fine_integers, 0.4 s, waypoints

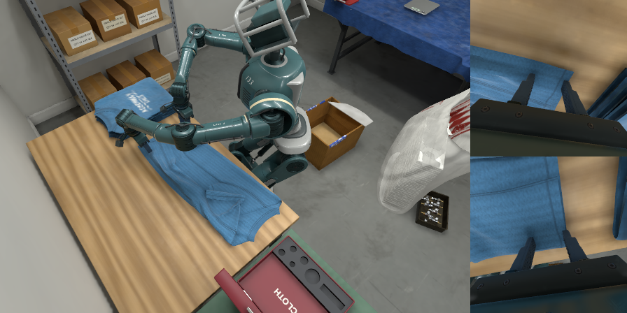R 418 -20 823, 0 0 -100, 63 -78 0, 51. L 586 114 817, -13 -12 -98, 64 -77 0, 50. Base. Camera 181 974 1871, 0 -60 -80, -100 0 0
41790,-2016,82271,29606,10491,-2,5051,58594,11357,81744,28834,10408,-2580,4964,0,0,0

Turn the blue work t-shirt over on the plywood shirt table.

41771,-1953,81554,29608,10489,-6,5050,58589,11340,81150,28836,10403,-2571,4962,5,4,-3
